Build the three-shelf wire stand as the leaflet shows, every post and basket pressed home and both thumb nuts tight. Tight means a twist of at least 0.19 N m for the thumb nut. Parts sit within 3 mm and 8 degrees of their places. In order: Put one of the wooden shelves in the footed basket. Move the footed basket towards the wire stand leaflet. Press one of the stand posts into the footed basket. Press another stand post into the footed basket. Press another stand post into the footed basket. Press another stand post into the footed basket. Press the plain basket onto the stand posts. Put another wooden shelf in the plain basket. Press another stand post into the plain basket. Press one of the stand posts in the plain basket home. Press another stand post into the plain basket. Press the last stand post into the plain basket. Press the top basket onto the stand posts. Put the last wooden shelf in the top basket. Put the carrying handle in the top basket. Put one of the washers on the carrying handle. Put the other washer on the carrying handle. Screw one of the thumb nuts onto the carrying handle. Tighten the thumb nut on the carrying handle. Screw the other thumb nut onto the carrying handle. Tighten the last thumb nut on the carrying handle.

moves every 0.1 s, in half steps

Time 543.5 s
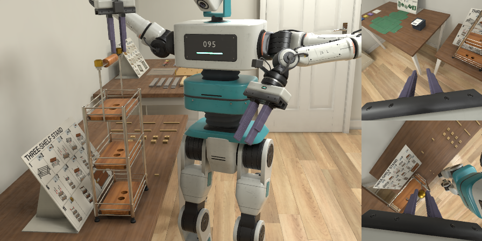C518 R446549603500600500592500538024e422502671 L541602517448577462441500581032e648543559

R500500500500578500500
R500500500500580500500
R501500498500580500500
R501500498500578500500
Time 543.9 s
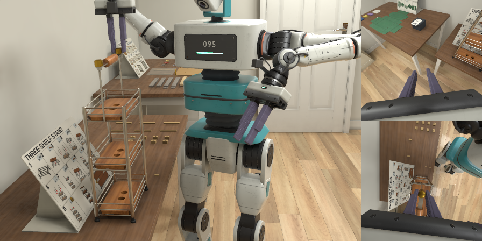C518 R446549603500600500598500480024e426498673 L541602517448577462441500581032e648543559

R500500500500578500500
R500500500500580500500
R500500500500580500500
R500500500500580500500
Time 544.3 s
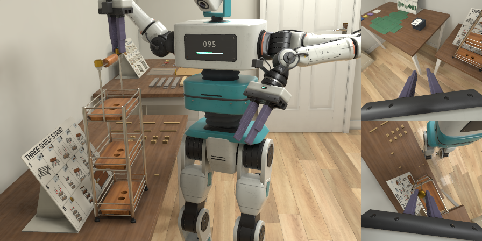C518 R446549602501600500569499428024e431493676 L541602517448577462441500581032e648543559

R501500498500578500500
R501500498500578500500
R500500500500580500500
R500500500500580500500
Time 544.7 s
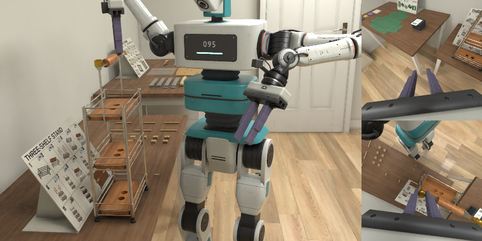C518 R446549602501600499516499401024e438488677 L541602517448577462441500581032e648543559

R500500500500578500500
R500500500500578500500
R500500500500578500500
R500500500500580500500
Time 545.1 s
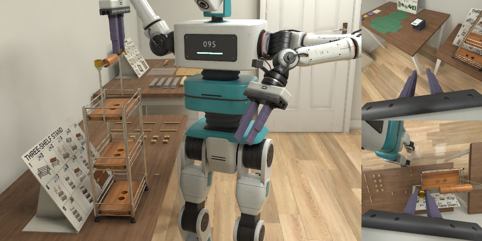C518 R446549602501600499458499409024e445484678 L541602517448577462441500581032e648543559

R500500500500580500500
R500500500502578501500
R500500500502566501500
R500500500500536500500
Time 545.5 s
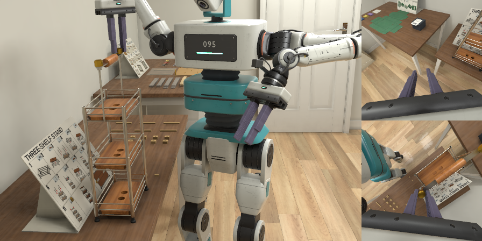C518 R446549602500600499419499442024e445484678 L541602517448577463441500581032e648543559

hold
hold
R500500500500500500514
hold
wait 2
